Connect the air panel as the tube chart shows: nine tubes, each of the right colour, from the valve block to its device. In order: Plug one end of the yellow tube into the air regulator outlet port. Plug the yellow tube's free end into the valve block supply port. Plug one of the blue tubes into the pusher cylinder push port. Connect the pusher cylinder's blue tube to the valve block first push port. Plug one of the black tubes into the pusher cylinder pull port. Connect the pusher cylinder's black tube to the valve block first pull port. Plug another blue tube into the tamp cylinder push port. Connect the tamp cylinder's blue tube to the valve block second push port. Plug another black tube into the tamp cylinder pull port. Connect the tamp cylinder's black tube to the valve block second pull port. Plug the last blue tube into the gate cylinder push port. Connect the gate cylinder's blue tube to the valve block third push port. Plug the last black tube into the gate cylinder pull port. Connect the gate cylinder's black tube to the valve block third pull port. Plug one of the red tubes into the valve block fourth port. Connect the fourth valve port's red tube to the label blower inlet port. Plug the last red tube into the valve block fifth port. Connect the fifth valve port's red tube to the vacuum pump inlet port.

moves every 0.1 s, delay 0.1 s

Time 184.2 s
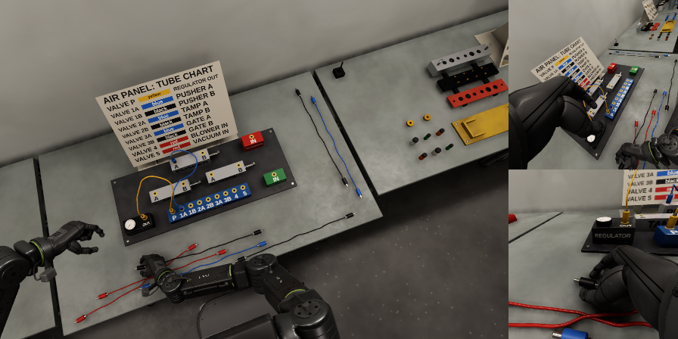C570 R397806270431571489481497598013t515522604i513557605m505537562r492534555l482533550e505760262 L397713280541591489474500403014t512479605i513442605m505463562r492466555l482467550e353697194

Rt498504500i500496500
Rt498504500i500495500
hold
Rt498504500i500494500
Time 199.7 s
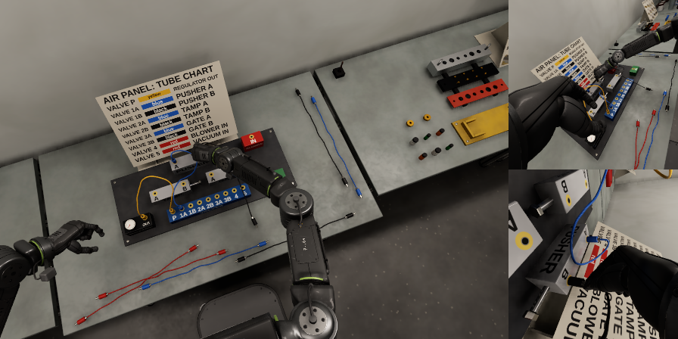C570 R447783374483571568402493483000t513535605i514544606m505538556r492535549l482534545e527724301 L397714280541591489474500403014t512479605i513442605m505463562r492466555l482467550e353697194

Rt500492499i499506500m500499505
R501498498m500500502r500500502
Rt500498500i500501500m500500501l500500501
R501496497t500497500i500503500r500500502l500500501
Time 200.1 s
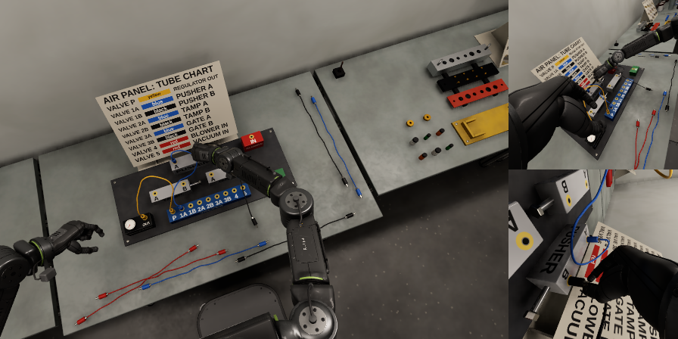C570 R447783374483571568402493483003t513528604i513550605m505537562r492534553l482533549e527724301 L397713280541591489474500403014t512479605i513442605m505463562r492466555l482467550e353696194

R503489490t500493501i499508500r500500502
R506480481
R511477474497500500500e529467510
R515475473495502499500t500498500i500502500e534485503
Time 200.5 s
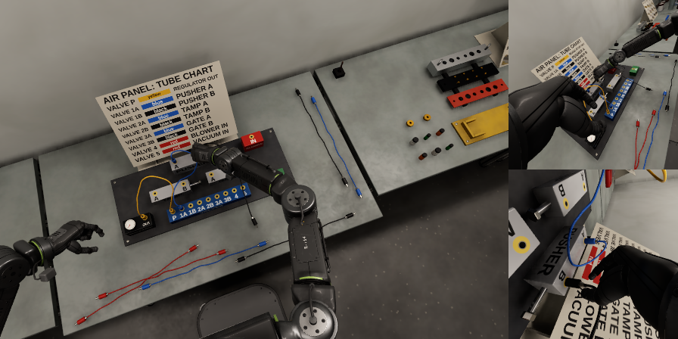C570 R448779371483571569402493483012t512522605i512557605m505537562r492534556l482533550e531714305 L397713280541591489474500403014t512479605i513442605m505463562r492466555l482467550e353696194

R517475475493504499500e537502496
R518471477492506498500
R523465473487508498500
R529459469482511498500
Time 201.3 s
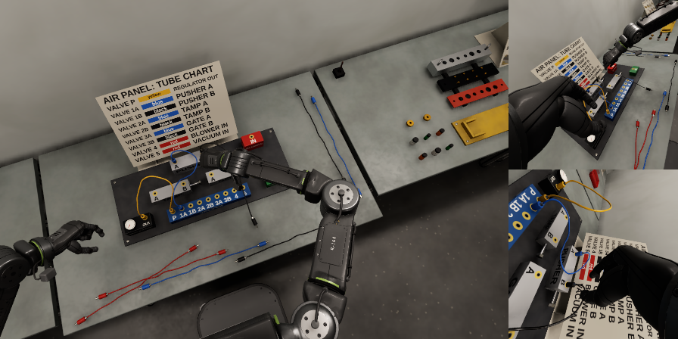C570 R464757351497590543400494505014t512521605i513558605m505537562r492534556l482533550e557705301 L397713280541591489474500403014t512479605i513442605m505463562r492466555l482467550e353696194

R537455467472516502500
R537455468471516503500
R538455468472516505500
R538455467472516506500e533483481
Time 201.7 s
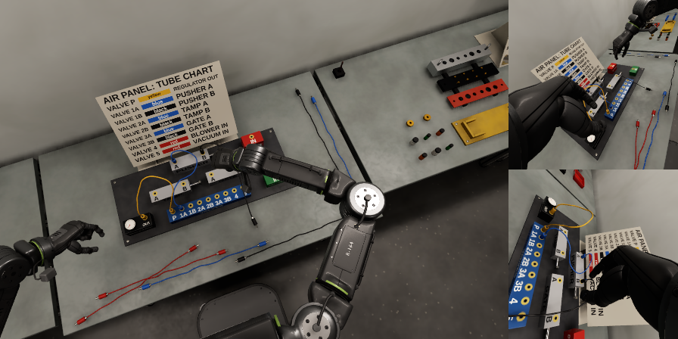C570 R476742340499599514403496525014t512521605i513558605m505537562r492534556l482533550e568698296 L397713280541591489474500403014t512479605i513442605m505463562r492466555l482467550e353696194

R539456466473516507500e536483477
R539455466473516508500
R540456466475515509500
R539456467477514509500
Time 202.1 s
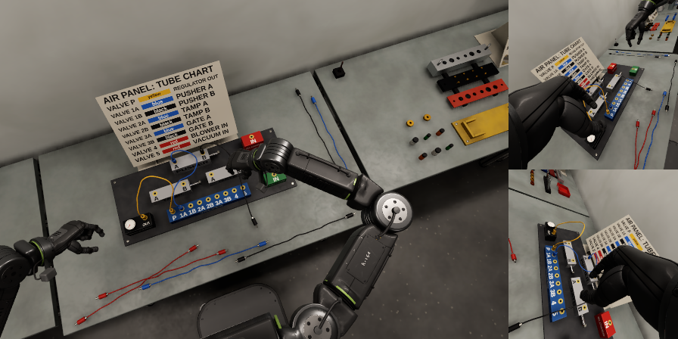C570 R488728328490598485410498544014t512521605i513558605m505537562r492534556l482533550e580693287 L397713280541591489474500403014t512479605i513442605m505463562r492466555l482467550e353696194

R536460469481512509500
R530465473485510507500
R520477482490506505500
R510488490
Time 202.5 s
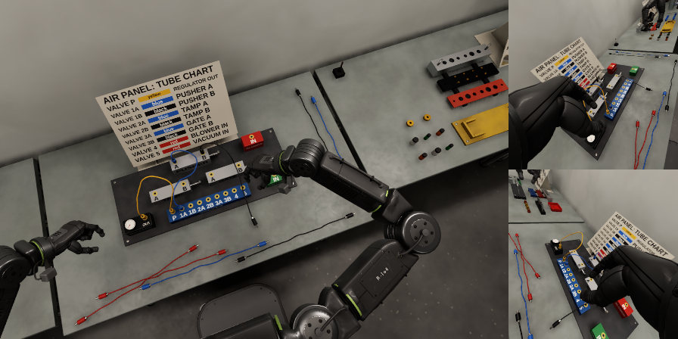C570 R498716318478593469417499556014t512521605i513558605m505537562r492534556l482533550e588692279 L398713280541591489474500403014t512479605i513442605m505463562r492466555l482467550e353696194

hold
hold
hold
hold
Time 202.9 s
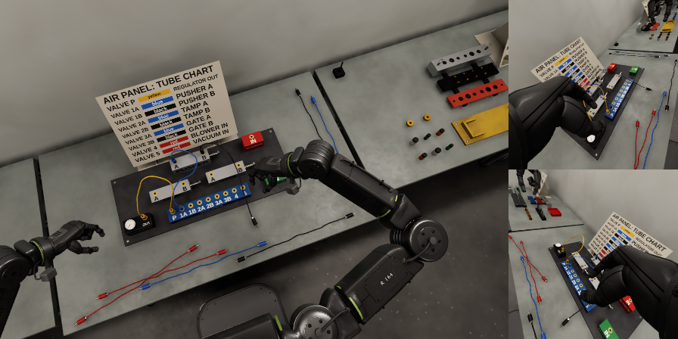C570 R501713316475591465418500558014t512521605i513558605m505537562r492534556l482533550e590692277 L397713280541591489474500403014t512479605i513442605m505463562r492466555l482467550e353696194

hold
B501500498
B504500488
B510501471
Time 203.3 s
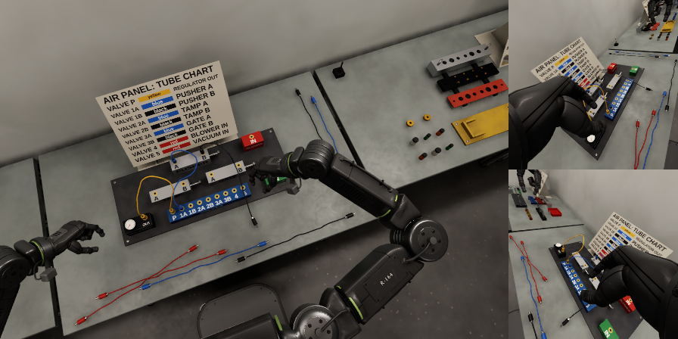C570 R501713316475591465418500558014t512521605i513558605m505537562r492534556l482533550e590692277 L398713280541591489474500403014t512479605i513442605m505463562r492466555l482467550e353696194

B517501453
B522502442
B523501438
B521501442
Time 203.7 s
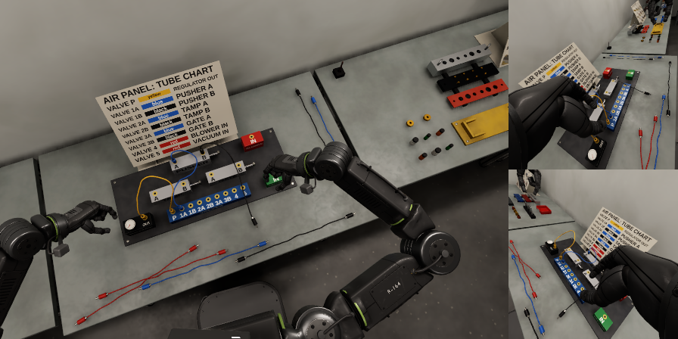C570 R512713319472591468425500567014t512521605i513558605m505537562r492534556l482533550e596692270 L405713295539591485463500407014t512479605i513442605m505463562r492466555l482467550e351697215

B517501453
B510501471
hold
hold
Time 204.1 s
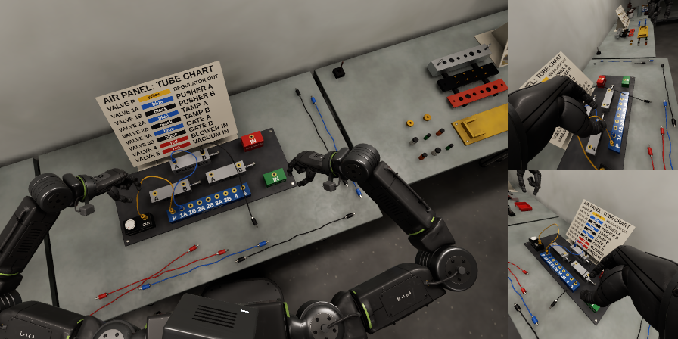C570 R526714321467590472435500576014t512521605i513558605m505537562r492534556l482533550e603692260 L417714312536591479450500413014t512479605i513442605m505463562r492466555l482467550e352696239

hold
hold
hold
hold
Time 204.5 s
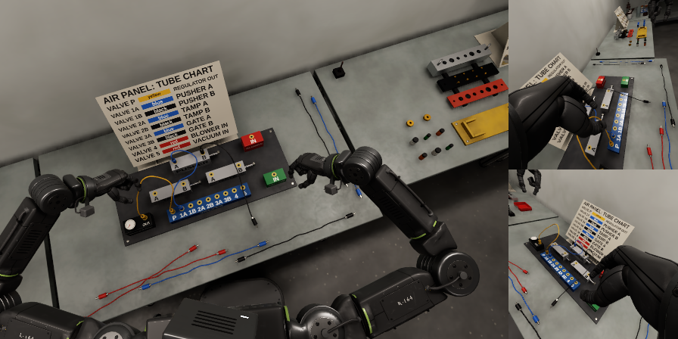C570 R526713320468591473435500576014t512521605i513558605m505537562r492534556l482533550e603692260 L417713311537591479451500413014t512479605i513442605m505463562r492466555l482467550e352696239

hold
hold
L512511502500501500500
L525525507500502500500
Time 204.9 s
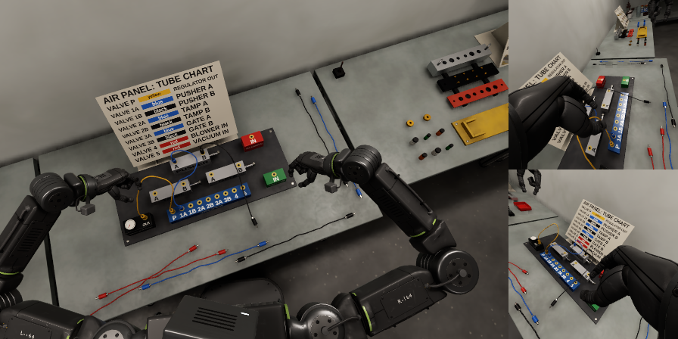C570 R526713321468590472435500576014t512521605i513558605m505537562r492534556l482533550e603692260 L417713311537591479451500413014t512479605i513442605m505463562r492466555l482467550e352697240

L538539510499504499500
L544545510499505497500
L548548508498508495500
L549550506498509494500
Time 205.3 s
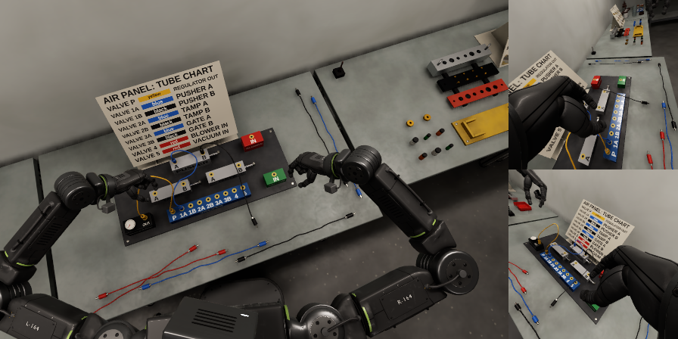C570 R526713321468590472435500576014t512521605i513558605m505537562r492534556l482533550e603692260 L429726315537590476447500415014t512479605i513442605m505463562r492466555l482467550e356703249

L549551506497511494500
L549552506497512493500
L550553507496512493500e530533536
L550553508496513493500
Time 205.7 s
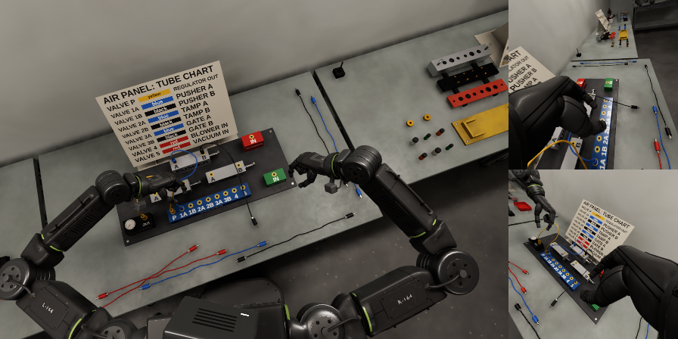C570 R526713321468591473435500576014t512521605i513558605m505537562r492534556l482533550e603692260 L446743317540586468436501423014t512479605i513442605m505463562r492466555l482467550e364714260

L550552508495513493500
L550552508495513494500
L550552507495513494500
L550552507495513494500
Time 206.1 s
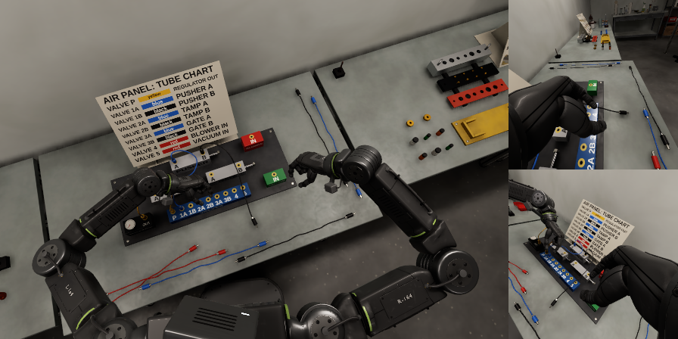C570 R526713321468591472435500576014t512521605i513558605m505537562r492534556l482533550e603692260 L462760320540580456425501434014t512479605i513442605m505463562r492466555l482467550e378726271

L550552507495512494500
L549552507495511495500
L546551505496510496500
L540548503496509496500
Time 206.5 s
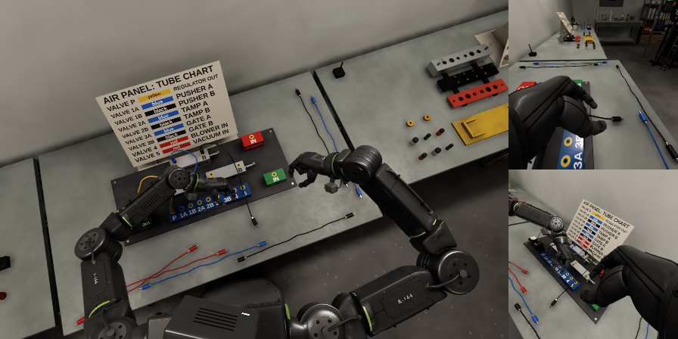C570 R526713321468591473435500576014t512521605i513558605m505537562r492534556l482533550e603692260 L479777322538574445416502445014t512479605i513442605m505463562r492466555l482467550e398737278

L531544499497507497500e553515509
L522538497
L511526496500502499500
L504514497
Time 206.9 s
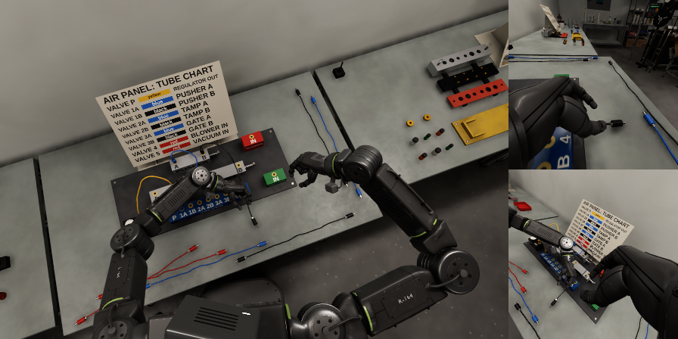C570 R526713321468590472435500576014t512521605i513558605m505537562r492534556l482533550e603692260 L490792322536570439412503452014t512479605i513442605m505463562r492466555l482467550e413741280

hold
hold
hold
hold
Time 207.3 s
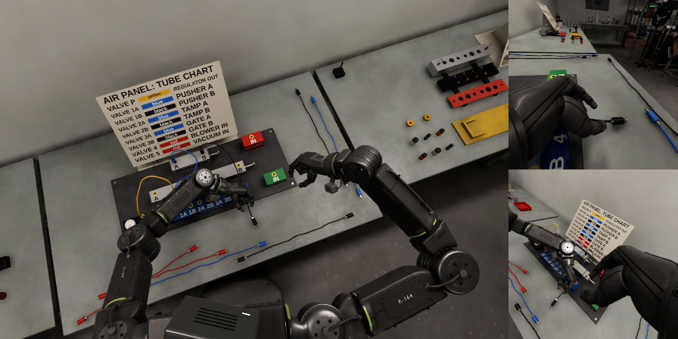C570 R526713321468590472435500576014t512521605i513558605m505537562r492534556l482533550e603692260 L490794321536571439412504453014t512479605i513442605m505463562r492466555l482467550e414742280

hold
hold
L498499499
hold
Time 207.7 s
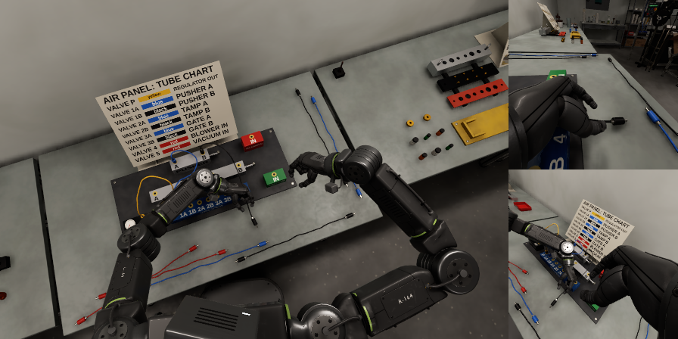C570 R526713321467590472435500576014t512521605i513558605m505537562r492534556l482533550e603692260 L490794322536571439412504452014t512479605i513442605m505463562r492466555l482467550e414742280

hold
hold
L505503489504500503500
L511507479508501505500
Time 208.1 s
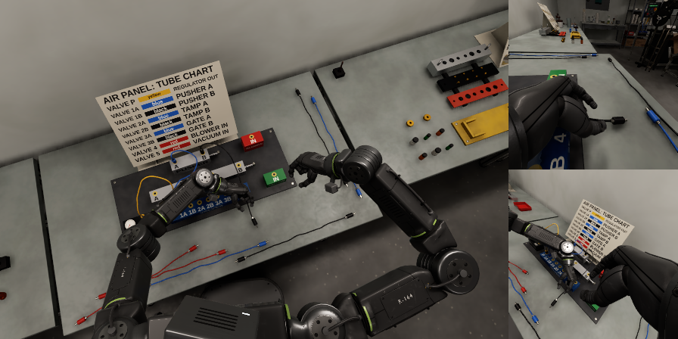C570 R526713321467590472435500576014t512521605i513558605m505537562r492534556l482533550e603692260 L490794322536571439412504452014t512479605i513442605m505463562r492466555l482467550e414742280

L515512472512501507500
L515515471512501506500
L512518478510501505500
L508519485
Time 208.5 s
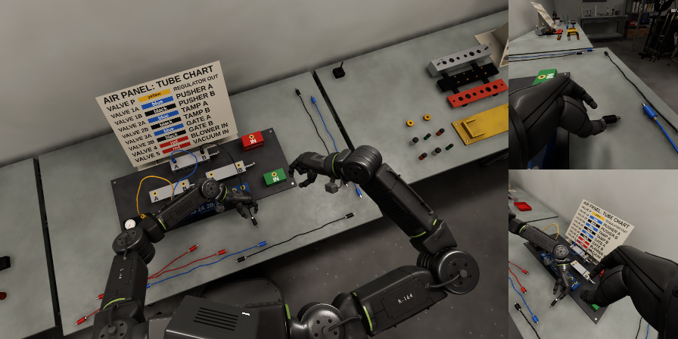C570 R526713321467590472435500576014t512521605i513558605m505537562r492534556l482533550e603692260 L494798315530579447411503454014t512479605i513442605m505463562r492466555l482467550e410743278

L503518492503501501500
L501515496
L499509498501500500500
hold
